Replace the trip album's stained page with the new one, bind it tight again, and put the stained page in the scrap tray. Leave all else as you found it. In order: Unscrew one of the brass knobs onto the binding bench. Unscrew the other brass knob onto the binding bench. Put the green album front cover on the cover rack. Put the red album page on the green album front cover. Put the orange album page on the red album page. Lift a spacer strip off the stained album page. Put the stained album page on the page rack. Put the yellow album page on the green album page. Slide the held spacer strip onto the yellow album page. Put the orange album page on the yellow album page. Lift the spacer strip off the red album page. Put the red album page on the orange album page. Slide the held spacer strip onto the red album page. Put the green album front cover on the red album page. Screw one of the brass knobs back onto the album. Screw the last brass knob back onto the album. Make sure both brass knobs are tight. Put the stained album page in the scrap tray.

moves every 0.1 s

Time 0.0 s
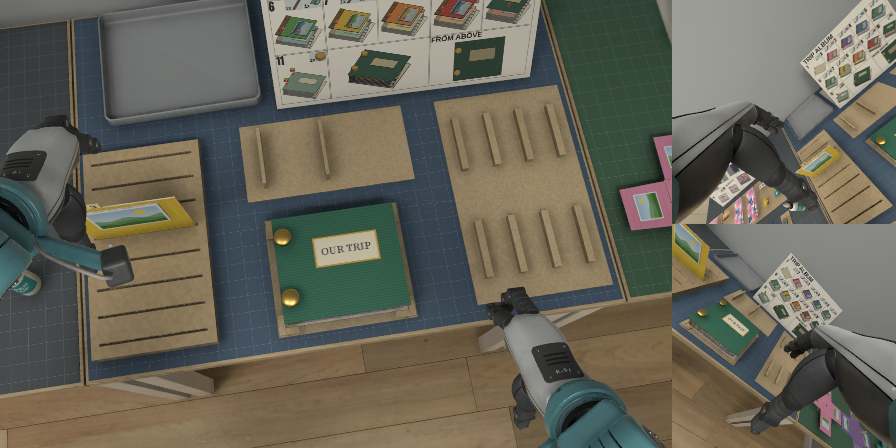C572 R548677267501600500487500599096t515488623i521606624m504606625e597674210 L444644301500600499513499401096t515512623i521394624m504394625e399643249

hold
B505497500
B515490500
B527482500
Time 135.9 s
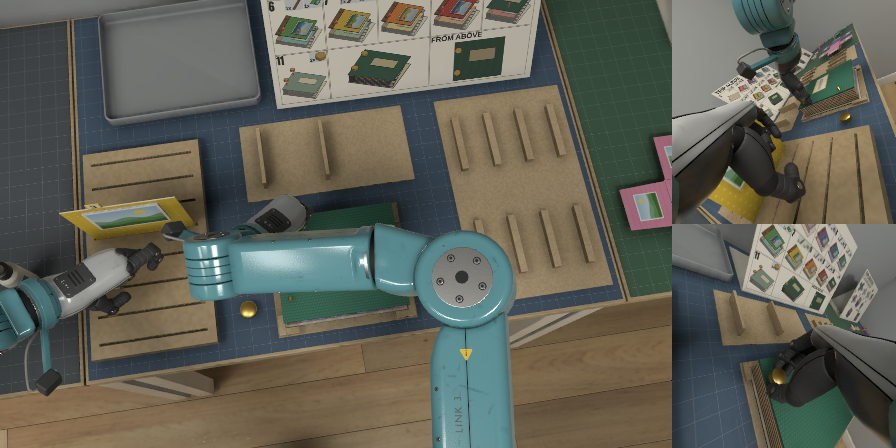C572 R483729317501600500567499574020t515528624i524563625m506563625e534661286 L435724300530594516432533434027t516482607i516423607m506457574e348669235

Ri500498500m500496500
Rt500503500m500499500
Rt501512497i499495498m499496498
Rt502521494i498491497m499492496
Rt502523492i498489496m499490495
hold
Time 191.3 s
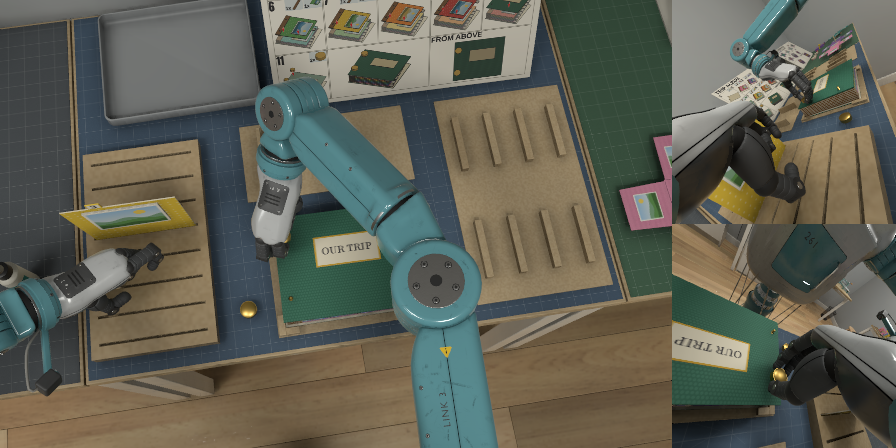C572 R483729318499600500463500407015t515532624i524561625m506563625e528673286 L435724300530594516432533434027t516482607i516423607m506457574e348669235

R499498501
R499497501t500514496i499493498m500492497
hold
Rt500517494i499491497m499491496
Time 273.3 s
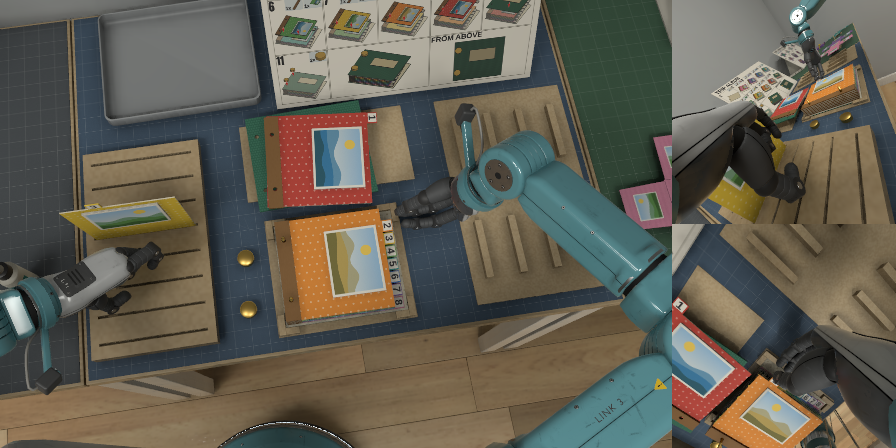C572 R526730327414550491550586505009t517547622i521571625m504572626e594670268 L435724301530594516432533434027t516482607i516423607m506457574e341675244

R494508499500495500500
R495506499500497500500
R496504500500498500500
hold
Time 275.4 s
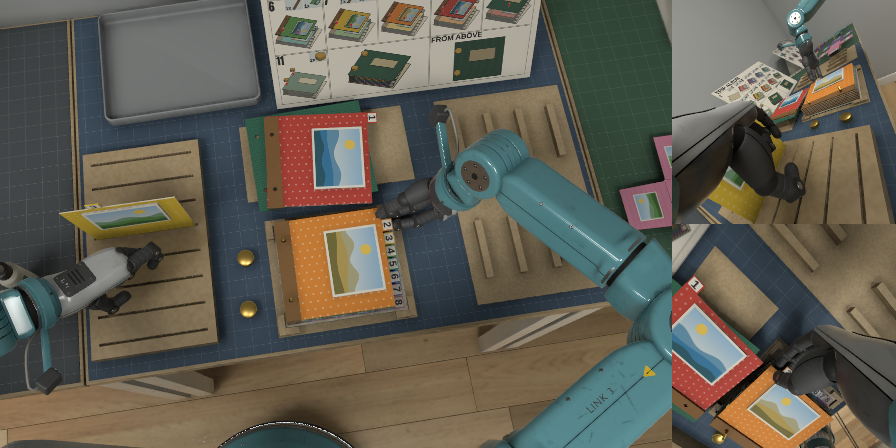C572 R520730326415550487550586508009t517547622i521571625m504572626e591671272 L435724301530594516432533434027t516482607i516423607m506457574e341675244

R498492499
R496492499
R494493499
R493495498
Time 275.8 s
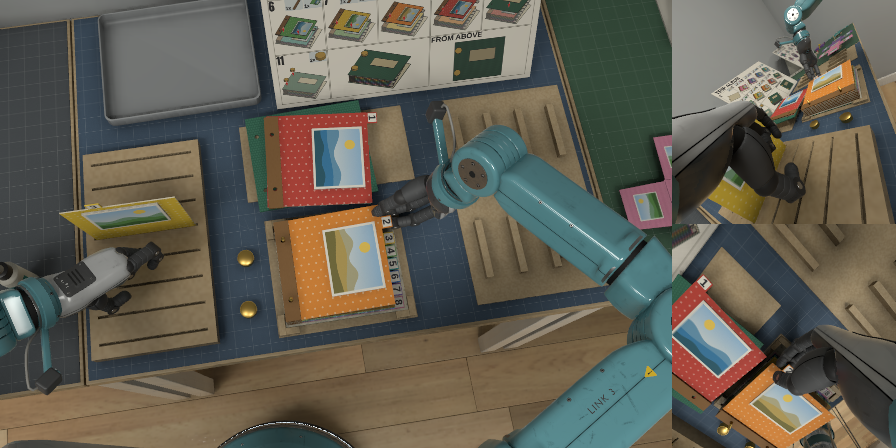C572 R518727326415550487550586508009t517547622i521571625m504572626e591670272 L435724301530594516432533434027t516482607i516423607m506457574e341675244

R493497497
R493498495500500499500e499495502
R493498494
R494499493
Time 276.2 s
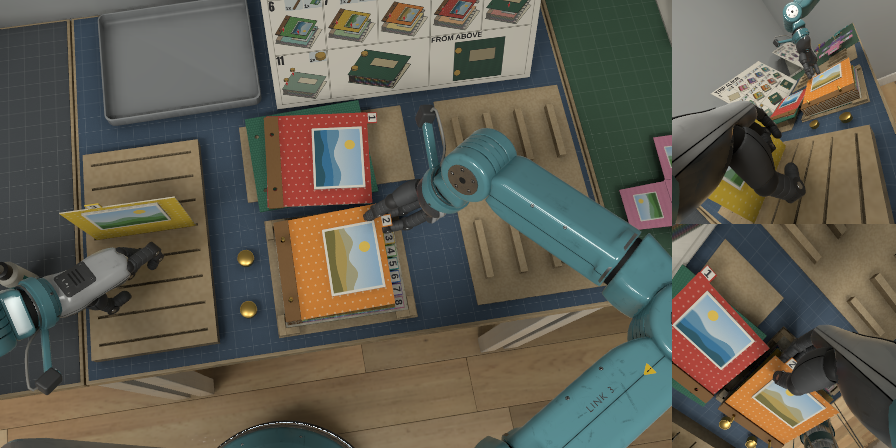C572 R515726324415551487551586508009t517547622i521571625m504572626e591668273 L435724301530594516432532434027t516482607i516423607m506457574e341675244

R496500492
R497500491
R498500491
R499500491500500499500
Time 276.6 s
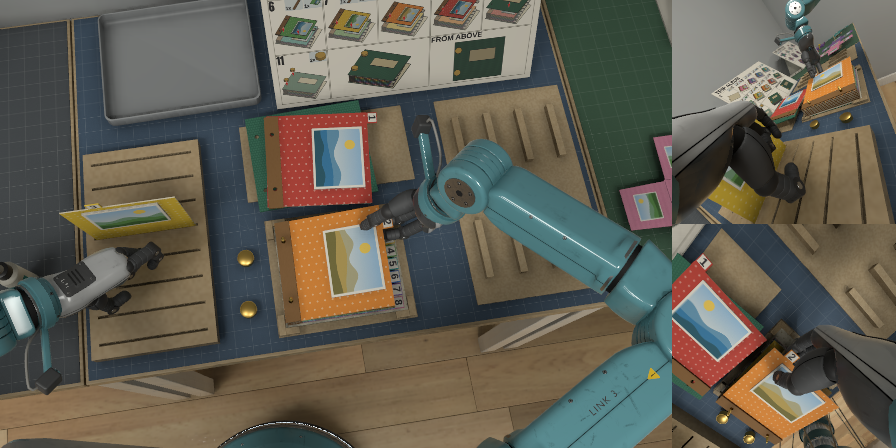C572 R514726320415551487551586508009t517547622i521571625m504572626e591668272 L435724301530594516432533434027t516482607i516423607m506457574e341675244

R499500491
R499500491
R500500491
R500500491
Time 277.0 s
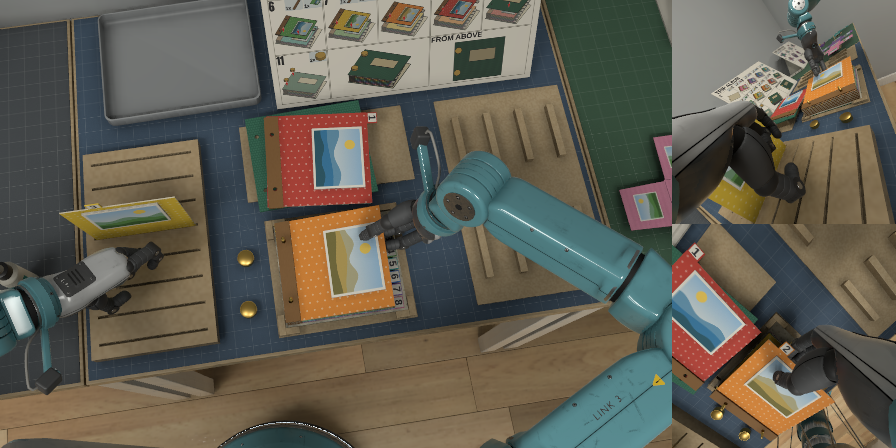C572 R513726316416552487551585508009t517547622i521571625m504572626e593668270 L435724301530594516432533434027t516482607i516423607m506457574e341675244

R500500491
R501500491
R501500492500501500500
R501500492
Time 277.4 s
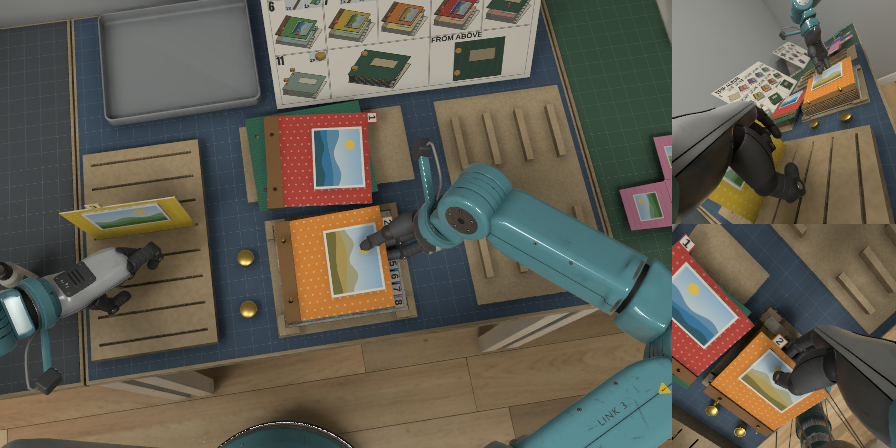C572 R514726313415552488551585508009t517547622i521571625m504572626e594669267 L435724301530594516432533434027t516482607i516423607m506457574e341675244

R501501493
R501501495
R500500496
hold
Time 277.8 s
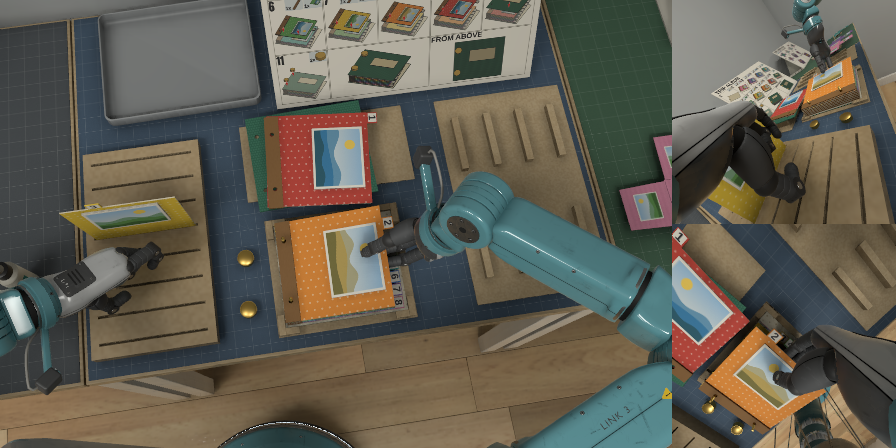C572 R514726310415552488551585507009t517547622i521571625m504572626e595669266 L435724301530594516432533434027t516482607i516423607m506457574e341675244

hold
hold
Rt505522486
Rt507530479
Rt507527478
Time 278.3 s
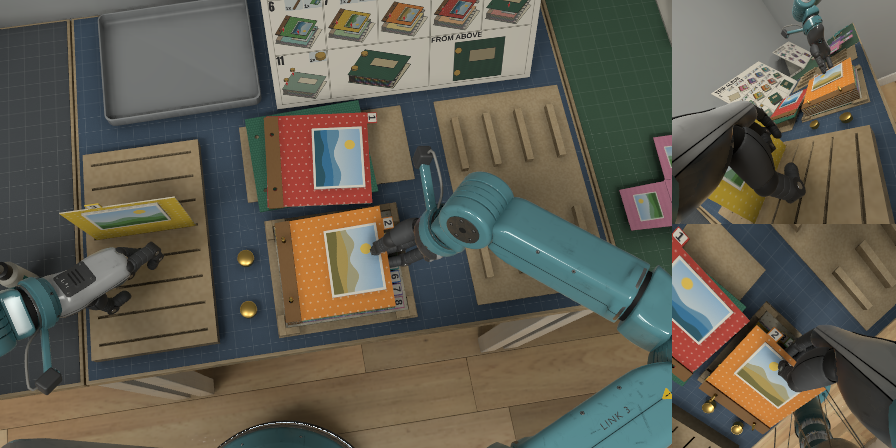C572 R514726310415552488551585507000t520563612i522575626m504574626e595669266 L435724301530594516432533434027t516482607i516423607m506457574e341675244

Rt507525472m500498499
Rt506524471i499491499m500494498
Rt506522470i499489499m500490497
Rt505520473
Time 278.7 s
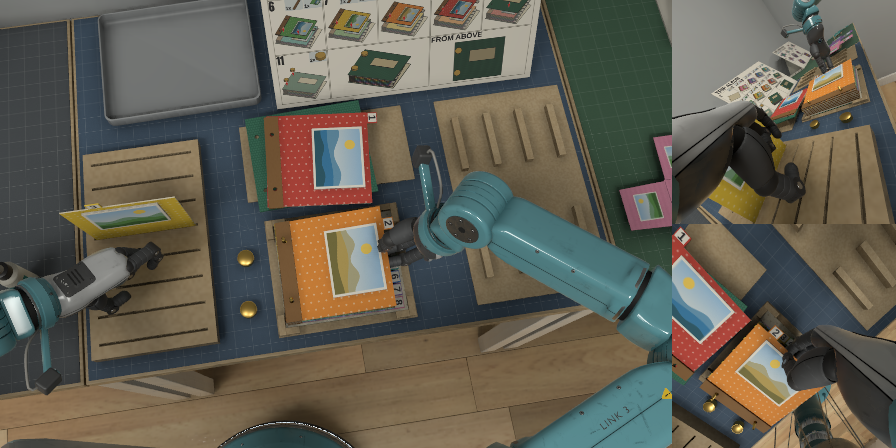C572 R513726311415552488551586508000t523571604i522580626m504577626e595669266 L435724301530594516432533434027t516482607i516423607m506457574e341675244

Ri499486499
Ri499488499
Rt498507488
Rt501505490
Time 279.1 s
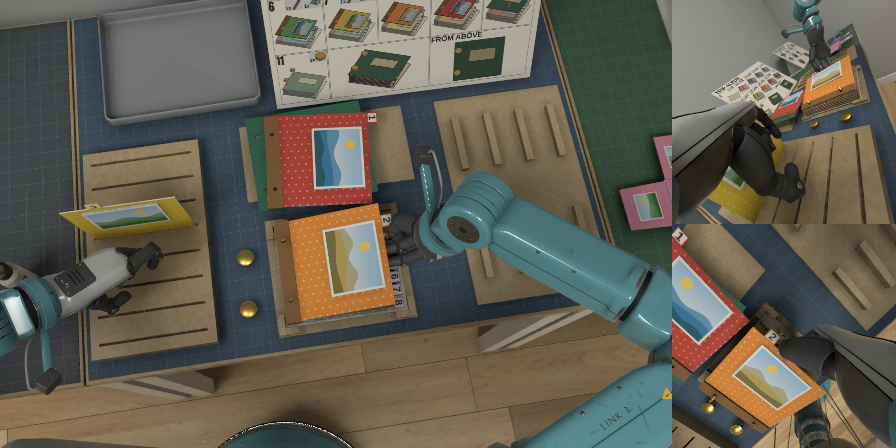C572 R514726310415552488551585507000t536586584i520569625m504566624e595669266 L435724301530594516432533434027t516482607i516423607m506457574e341675244

Rt502504491
Rt502503494
Rt502502496
R500499500t501501497
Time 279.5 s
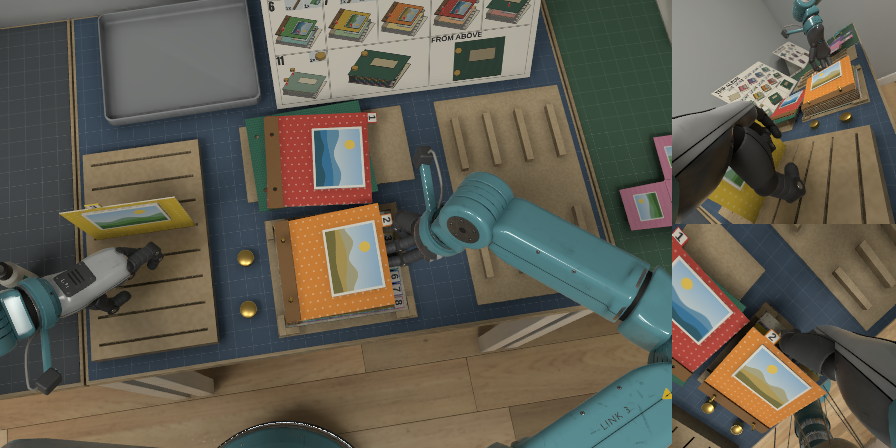C572 R514726310415552488551585507000t539590577i520567625m504566624e595669266 L435724301530594516432533434027t516482607i516423607m506457574e341675244

R500497500
R500496500
R500496500
hold
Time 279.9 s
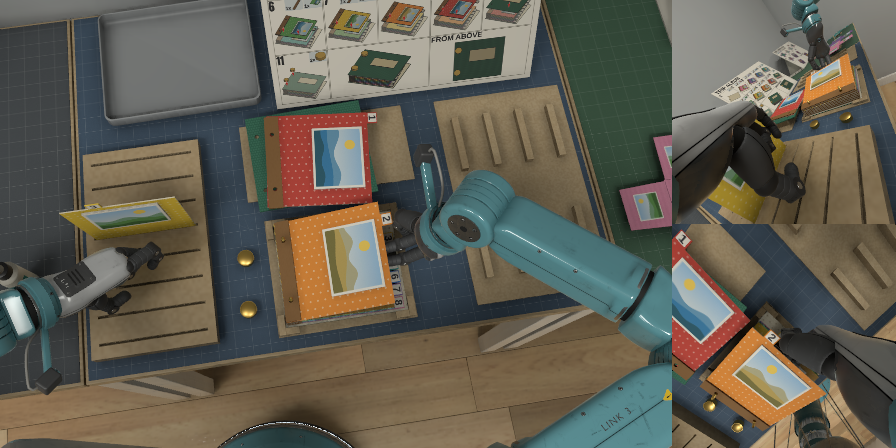C572 R514725310415552488552585507000t539590575i520567625m504566624e595669266 L435724301530594516432533434027t516482607i516423607m506457574e341675244

R500499501
hold
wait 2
Ri500504500m500501500
Ri500517501m500515502
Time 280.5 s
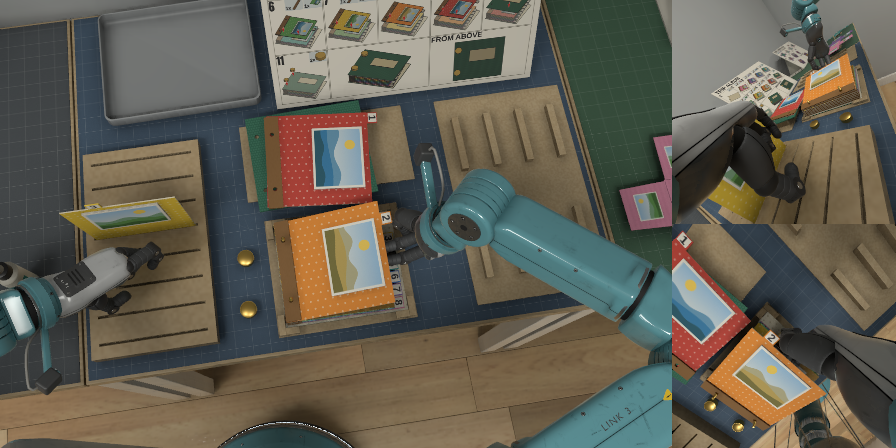C572 R514725311415552488551585507000t539590575i520568625m504566624e595669266 L435724301530594516432533434027t516482607i516423607m506457574e341675244

Rm500516502
Ri501516500m500515501
Rm500510500
hold
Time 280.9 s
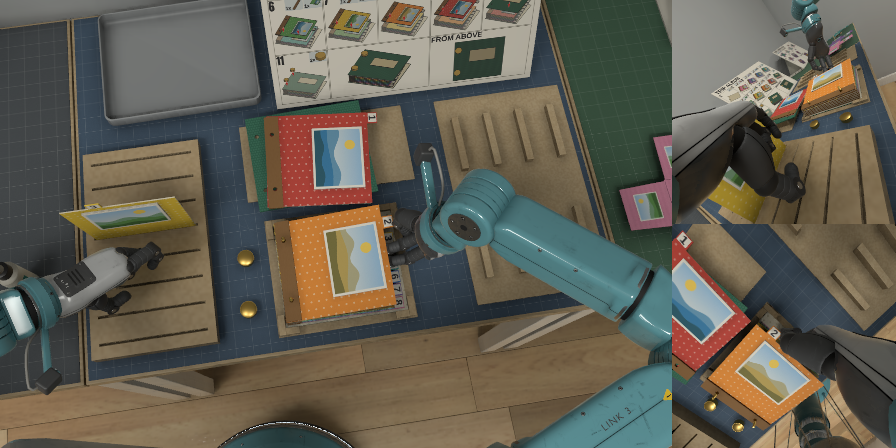C572 R514725311415552488551585507000t539590575i521585626m504583625e595669266 L435724301530594516432533434027t516482607i516423607m506457574e341675244

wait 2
Rm500502500
hold
Rm500503500
Rm500503500
Rm500504500
hold
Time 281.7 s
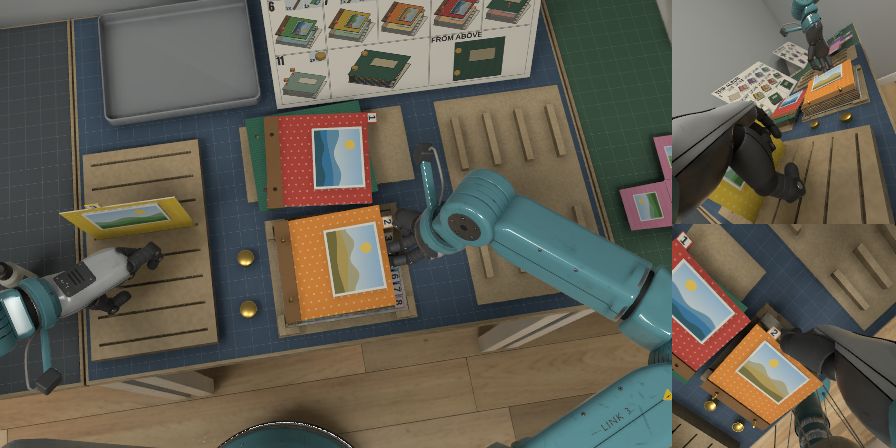C572 R514725311415552488551585507000t539590575i521588625m504588625e595669266 L435724301530594516432533434027t516482607i516423607m506457574e341675244

Rt499501499
Rt515488513
Rt522483519m500503500
Rt521482518
Rt515480514
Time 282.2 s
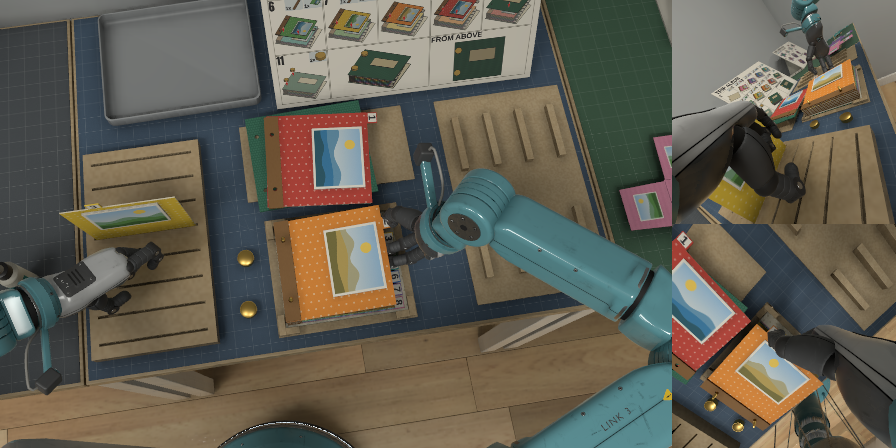C572 R514725311415552488551585507000t558576592i521588625m504588625e595669266 L435724301530594516432533434027t516482607i516423607m506457574e341675244

Rt508484509
Rt504488506
Rt501494504
Rm500502501
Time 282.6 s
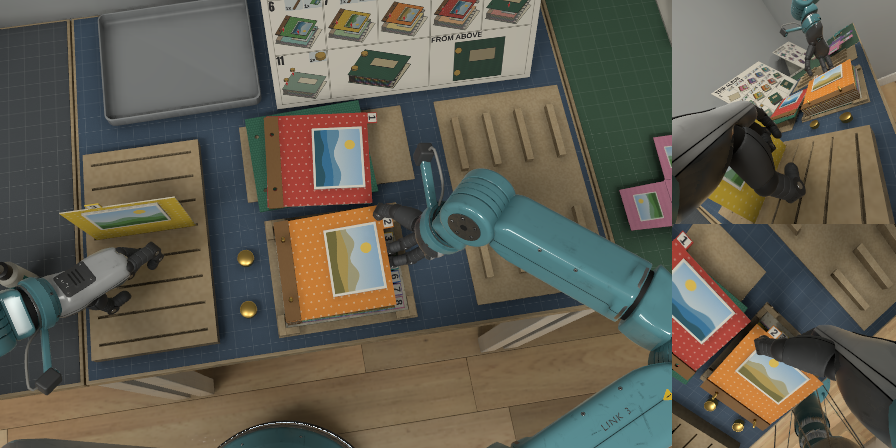C572 R514725311415552488552585507014t566560601i521588625m504588625e595669266 L435724301530594516432533434027t516482607i516423607m506457574e341675244

Rt500499500
Rt502498500
Rt503498500m500502500
hold
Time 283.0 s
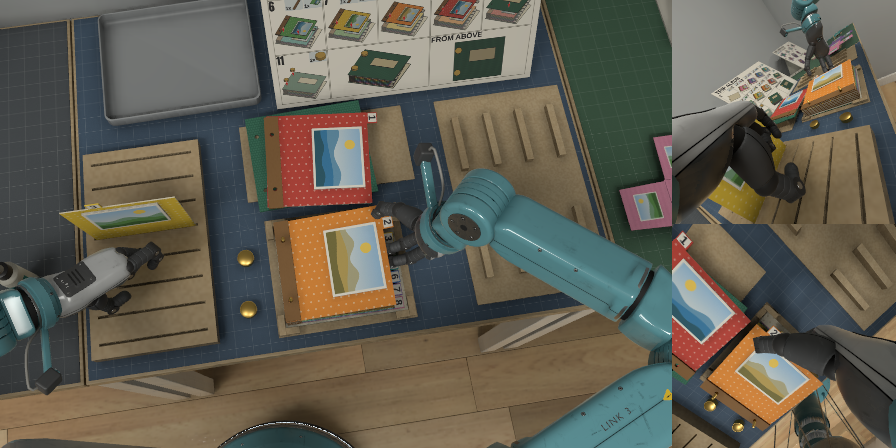C572 R514725311415552488552585507016t569557602i521588625m504588626e595669266 L435724301530594516432533434027t516482607i516423607m506457574e341675244

Rt503498501m500503499
Rt503497501
Rt503497500m500503498
Rt503497500
Rm499502500
Rt502500500m499501502
Rm500500503
Rt502500500m500499503
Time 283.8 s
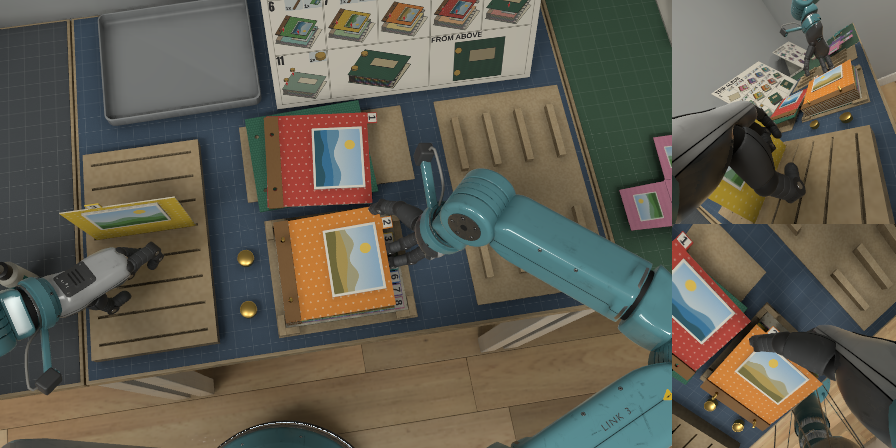C572 R514725311415552488552585507020t574553603i521588625m504588625e595669266 L435724301530594516432533434027t516482607i516423607m506457574e341675244

Rt502499500m501500503
Rm501501501
Rm501503499
Rt492492508i500484500m500485497
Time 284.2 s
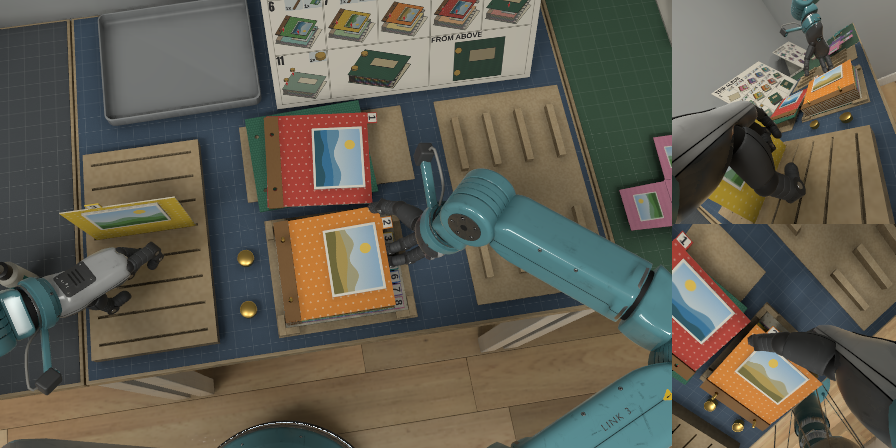C572 R514725311415552488552585507020t576552603i521588625m505587627e595669266 L435724301530594516432533434027t516482607i516423607m506457574e341675244

Rt471477518i500490500m500488497
Rt444463520i500499500m499497499
Rt453465513m500507500
Rm500508501
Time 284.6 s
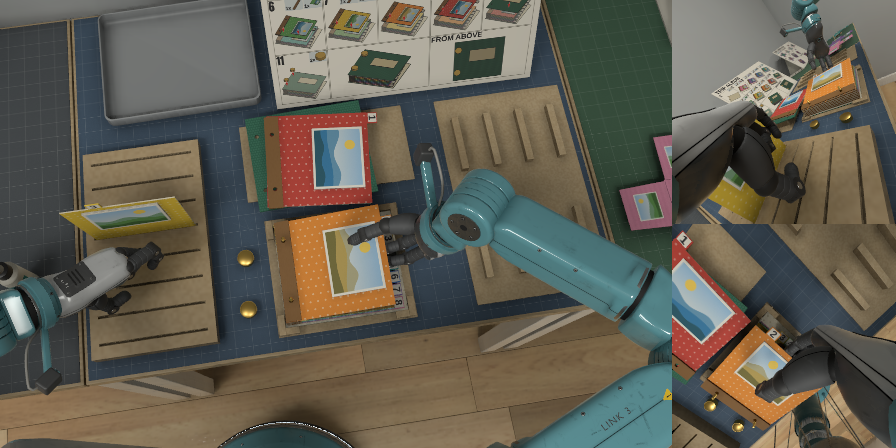C572 R514725311415552488551585507052t524515625i522583626m504582625e595669266 L435724301530594516432533434027t516482607i516423607m506457574e341675244

Rt489490500m500504500
Rt493497499
Rt496499499
hold
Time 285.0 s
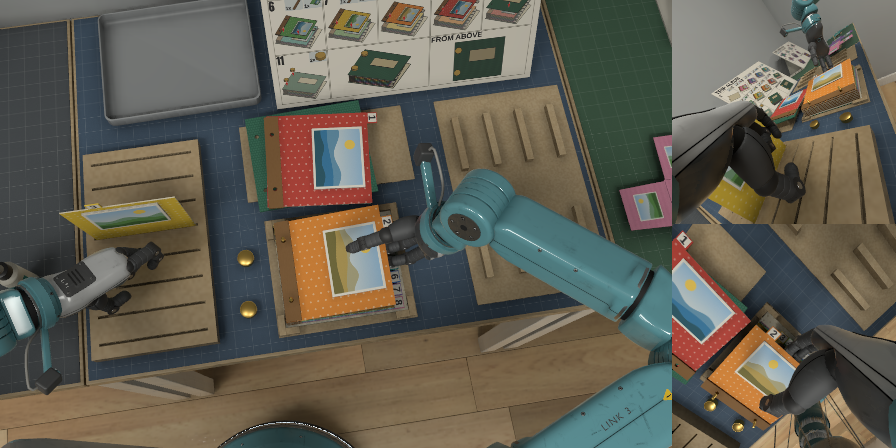C572 R514725311415552488551585507060t515509624i522584626m504584625e595669266 L435724301530594516432533434027t516482607i516423607m506457574e341675244

hold
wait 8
R502502500499500503500t500504500i500497500m500497500
R505504500499499506500t500510500i500492500m500491500
R507505501499499508500t500512500i500488500m500488500
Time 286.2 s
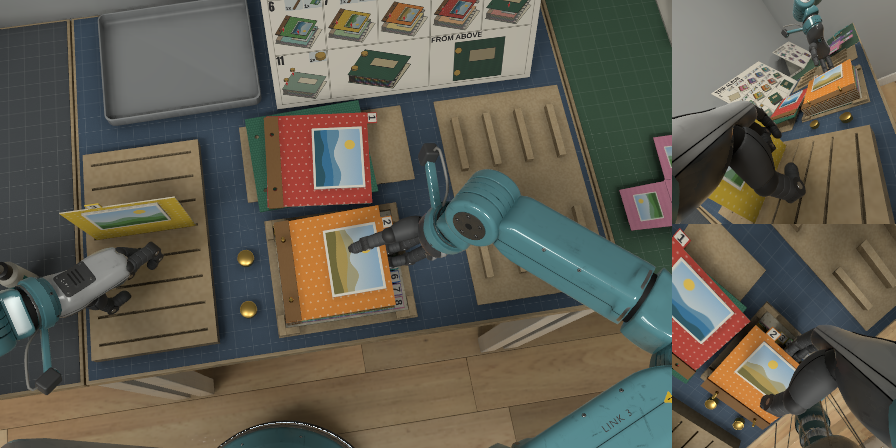C572 R515725311413548487548588507053t515513624i522581626m504581625e596669264 L435724301530594516432533434027t516482607i516423607m506457574e341675244

R506505500499500508500t500511500i500488500m500488500
R506506501498500508500t500510500i500487500m500488500
R505505501499500507500t500509500i500488500m500488500
R503503501499500505500t500509500i500493500m500495500
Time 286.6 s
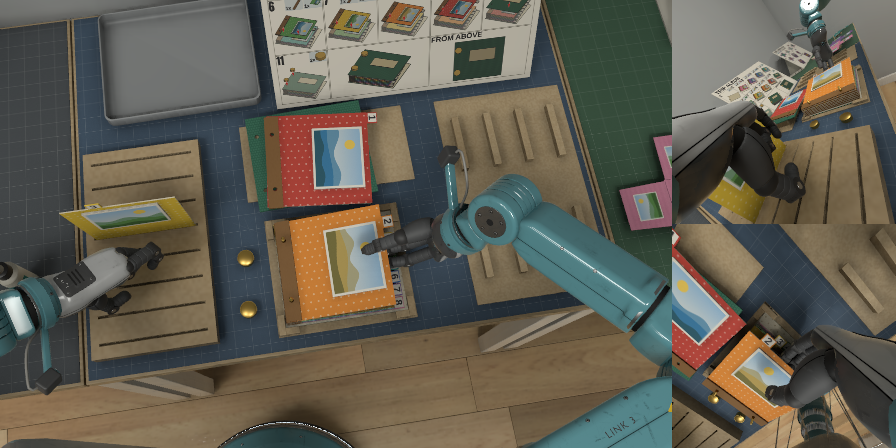C572 R517727311408538486537593505025t516526624i522565626m504566626e598671261 L435724301530594516432533434027t516482607i516423607m506457574e341675244

R501501500t500503500i500495500m500495500
R501500500500500500500t500503500
Rt499500500m500499500
R500500500t500509498i499493498m500497499
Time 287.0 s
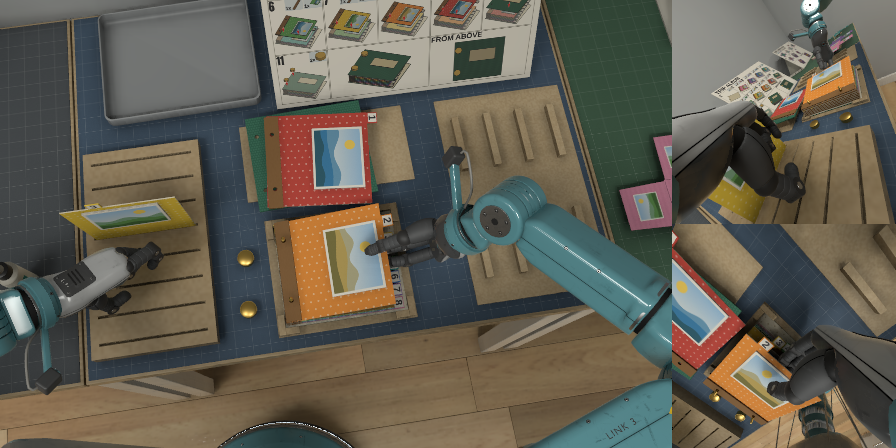C572 R517727311408536486536593505016t515530624i522561626m504561626e598671260 L435724301530594516432533434027t516482607i516423607m506457574e341675244

Rt501518494i499488495m500494497
Rt502520493i499487495m500492497
Rt500495502i500506502m500502501
Rt499491503i500507502
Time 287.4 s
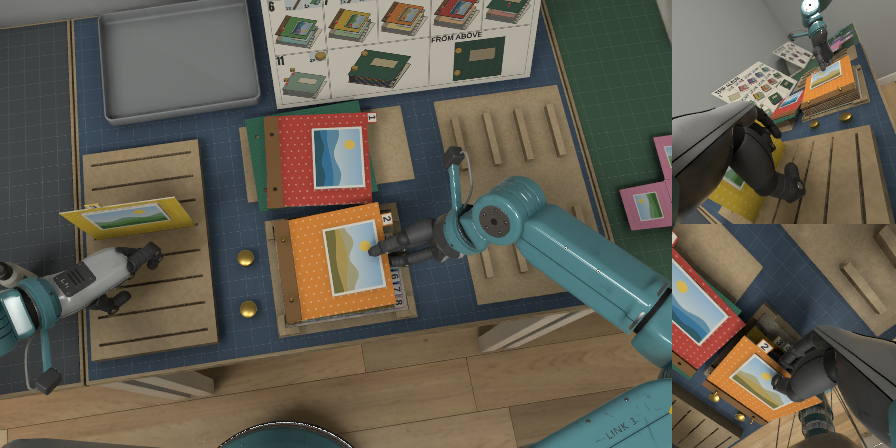C572 R517728311408536486536593505002t516539622i521556624m504557624e598671260 L435724301530594516432533434027t516482607i516423607m506457574e341675244

Rt499491503i500507502m500505502
Rt500496501i500503500m500502500
Rt501500500i500500499
Rt500501500i500499500m500499500
Rt500503500i500498500m500498500
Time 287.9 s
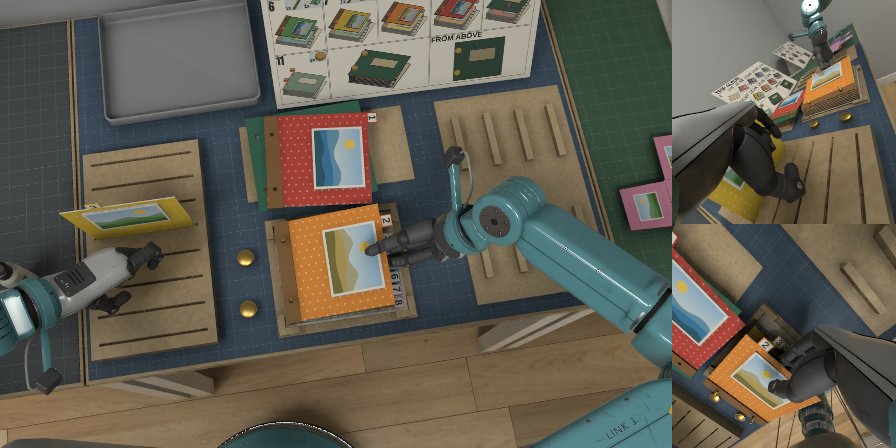C572 R517728311408536486536593505014t515532625i521561626m504561625e598671260 L435724301530594516432533434027t516482607i516423607m506457574e341675244

Rt500506500i500496500m500495500
Rt500506500i500494500m500495500
Rt500506500i500495500m500495500
Rt500505500i500495500m500495500
